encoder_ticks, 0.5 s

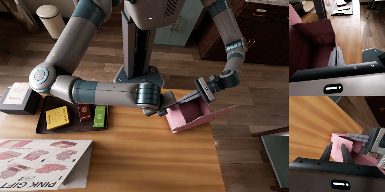R joints 63 49 -63 114 -91 75 -116, 560 -151 907, 5 49 -87, 9 86 50, 38. L joints 48 31 -60 105 89 -61 139, 536 -44 851, -9 -78 -62, -99 11 0, 3. Torso joints 681. Base. Camera 684 -393 1482, -36 26 -90, 40 91 11
2762,2608,1333,3341,1010,2903,731,38,2600,2399,1366,3239,3058,1356,3635,3,681,0,0,2048

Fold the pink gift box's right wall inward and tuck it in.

2795,2548,1285,3337,955,2937,798,38,2599,2396,1363,3235,3059,1354,3633,1,681,0,0,2048
